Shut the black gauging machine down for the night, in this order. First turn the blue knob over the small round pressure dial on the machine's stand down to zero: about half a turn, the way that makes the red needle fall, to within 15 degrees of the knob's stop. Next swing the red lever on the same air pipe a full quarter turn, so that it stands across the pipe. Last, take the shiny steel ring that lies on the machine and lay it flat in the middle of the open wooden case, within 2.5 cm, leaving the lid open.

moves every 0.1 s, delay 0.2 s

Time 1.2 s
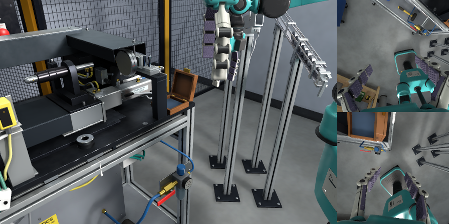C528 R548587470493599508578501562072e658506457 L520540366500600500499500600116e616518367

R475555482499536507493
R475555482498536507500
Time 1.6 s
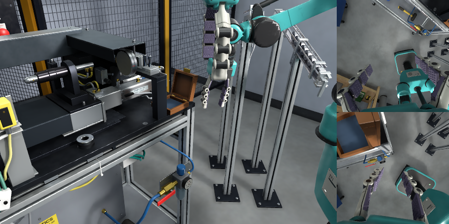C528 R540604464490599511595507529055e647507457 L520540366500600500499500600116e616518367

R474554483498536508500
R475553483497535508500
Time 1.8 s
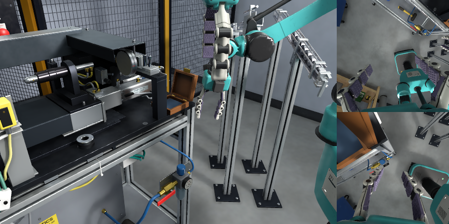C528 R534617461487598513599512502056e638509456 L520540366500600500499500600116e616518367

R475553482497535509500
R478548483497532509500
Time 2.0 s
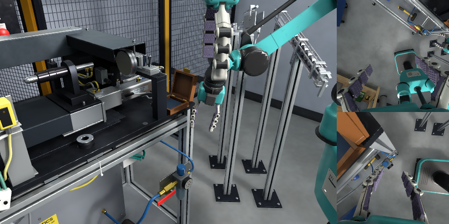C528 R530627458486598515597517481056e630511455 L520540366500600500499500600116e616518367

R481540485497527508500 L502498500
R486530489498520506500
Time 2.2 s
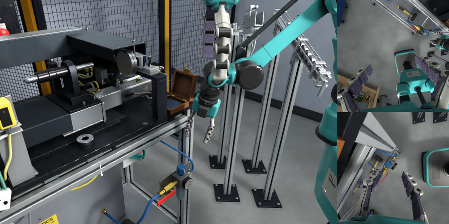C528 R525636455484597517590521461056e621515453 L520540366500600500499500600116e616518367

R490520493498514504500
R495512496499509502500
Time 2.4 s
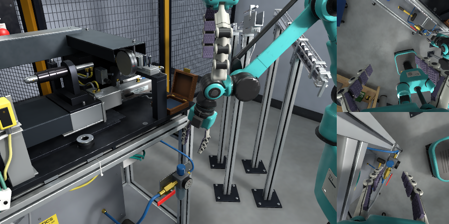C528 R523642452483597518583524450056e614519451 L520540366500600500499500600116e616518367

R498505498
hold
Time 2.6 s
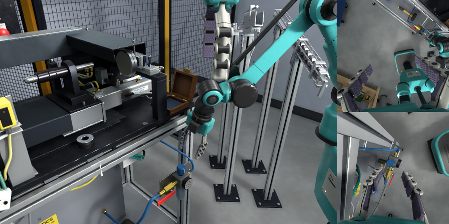C528 R520647451482597518576526440056e610522450 L520540366500600500499500600116e616518367

hold
hold
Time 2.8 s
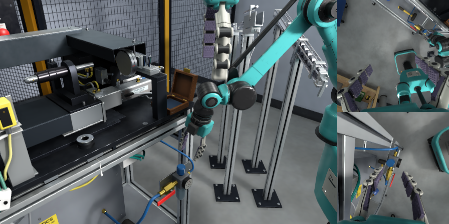C528 R520648450482597519574526438056e608523450 L520540366500600500499500600116e616518367

hold
hold
R501496501
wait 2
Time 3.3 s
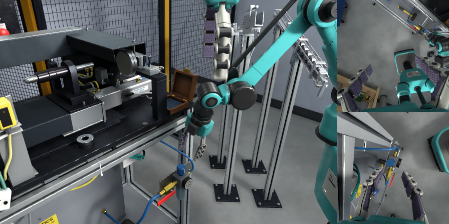C528 R520648450482597518575526439056e608523450 L520540366500600500499500600116e616518367

hold
R500500501
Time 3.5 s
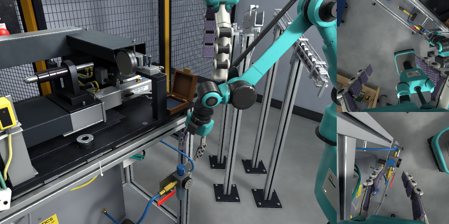C528 R520648451482597518575526439056e609523450 L520540366500600500499500600116e616518367

R498507503
R494517507
R491529510
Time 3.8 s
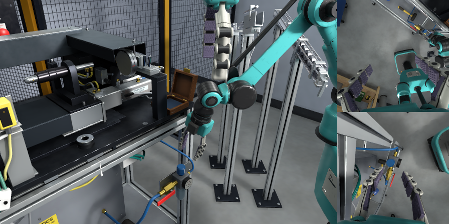C528 R520648451482597518575526439056e609523450 L520540366500600500499500600116e616518367

R488538512
R488543512
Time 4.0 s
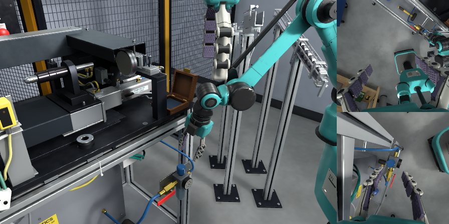C528 R519649451482597519575526439056e607524450 L520540366500600500499500600116e616518367

R488543513
R490537511
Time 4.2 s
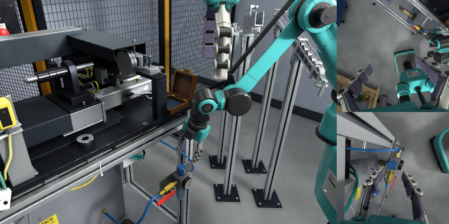C528 R517654453482597518575526439056e602528450 L520540366500600500499500600116e616518367

R493529508
R496519505
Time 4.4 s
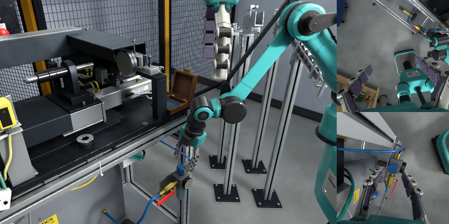C528 R515664456482597518575526439056e596534451 L520540366500600500499500600116e616518367

R498512503
R499506502
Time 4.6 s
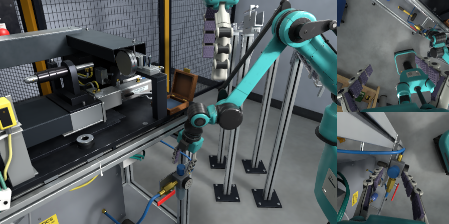C528 R513670457482597518575526439056e592538451 L520540366500600500499500600116e616518367

hold
hold
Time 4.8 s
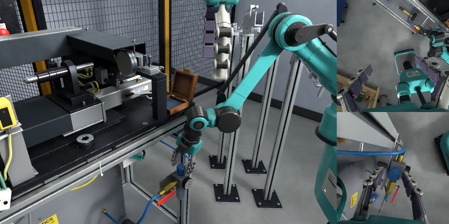C528 R512673458482597518575526439056e590540451 L520540366500600500499500600116e616518367

R501498500500500500472
hold
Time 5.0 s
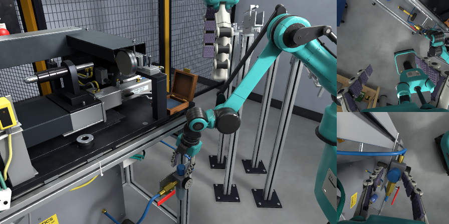C528 R512674458482597518575526439056e590541451 L520540366500600500499500600116e616518367

hold
hold
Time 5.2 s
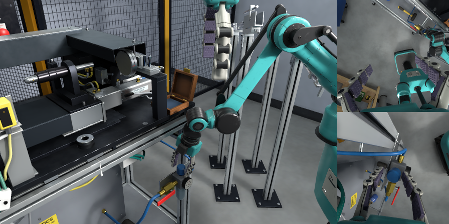C528 R512674458482597518575526439056e590541452 L520540366500600500499500600116e616518367

hold
hold
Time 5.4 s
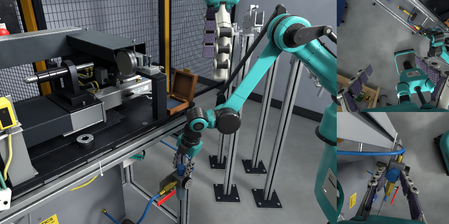C528 R513674458483597518575525439041e590541451 L521540366500600500499500600116e616518367

R498498502501498502500
R498498502504486500500
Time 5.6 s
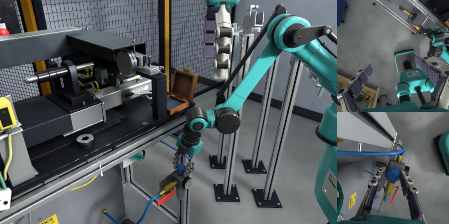C528 R513674458483597517575524438041e590541452 L520540366500600500499500600116e616518367

R498498502507470497500
R498497502510453494500
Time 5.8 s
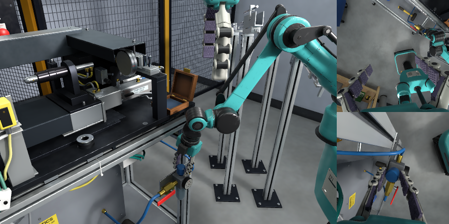C528 R513674458484597517575523439041e590541452 L520540366500600500499500600116e616518367

R498497502513442492500
R498497501514435491500
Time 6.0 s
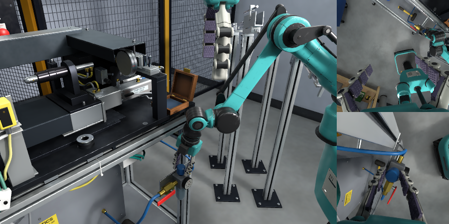C528 R513674458483597516583523450041e590541452 L520540366500600500499500600116e616518367

R499497501514433490500
R499497502513432489500
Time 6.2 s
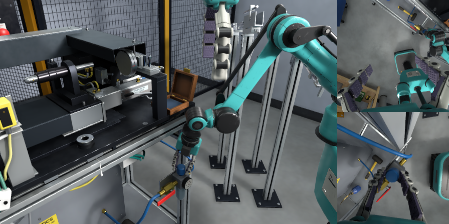C528 R513674458483597517596520480040e590541452 L520540366500600500499500600116e616518367

R499497502513433488500
R500498502514433487500
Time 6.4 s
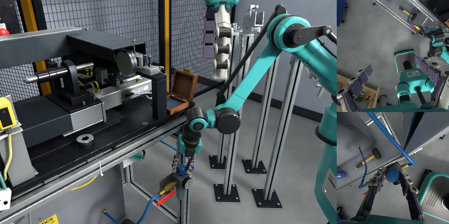C528 R512674458482597518597515520039e590541452 L520540366500600500499500600116e616518367

R500498502514433488500
R500499502514432487500
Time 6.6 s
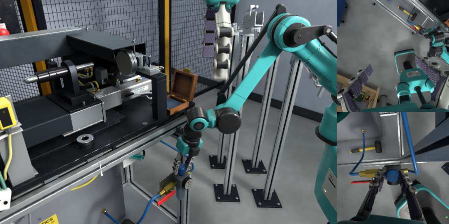C528 R512674458481597517582506557036e590541452 L520540366500600500499500600116e616518367

R501499502515432487500
R501499503517432487500
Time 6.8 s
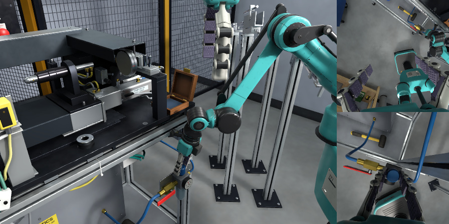C528 R512674458480597516554497584036e590540452 L520540366500600500499500600116e616518367

R501499503519433488500
R501499503520438489500
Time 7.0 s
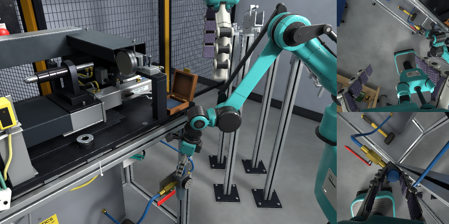C528 R512674457480597513516491598037e590540453 L520540366500600500499500600116e616518367

R501500504518447492500
R501500504513465496500
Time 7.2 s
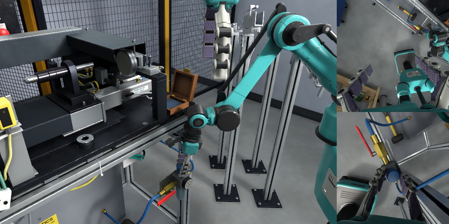C528 R512674457481598511476484596039e590540453 L520540366500600500499500600116e616518367

R500500504509482500500
hold
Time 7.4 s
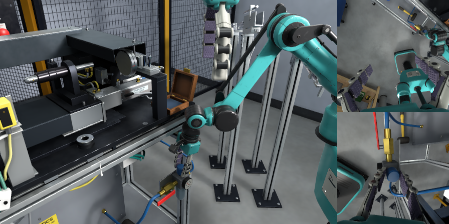C528 R512674457484598513444480581039e590540453 L520540366500600500499500600116e616518367

hold
hold
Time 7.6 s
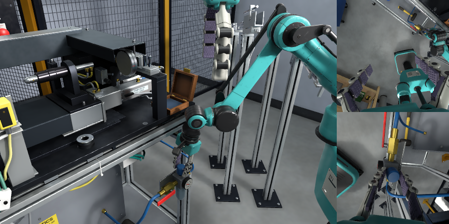C528 R512674457483598513435479573040e590540453 L521540366500600500499500600116e616518367

R501500505
hold
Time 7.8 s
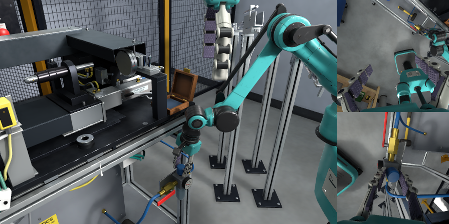C528 R512674457483598513434479572040e590540453 L520540366500600500499500600116e616518367

hold
R501500505506497501515
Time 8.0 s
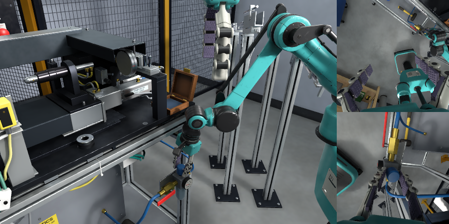C528 R512674457483598513434478572040e590540453 L520540366500600500499500600116e616518367

R501500505506497501514
hold
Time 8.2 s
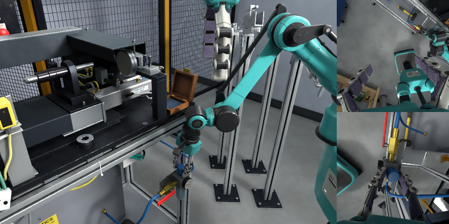C528 R512674457483598513434478572040e590540453 L520540366500600500499500600116e616518367

hold
R500497500
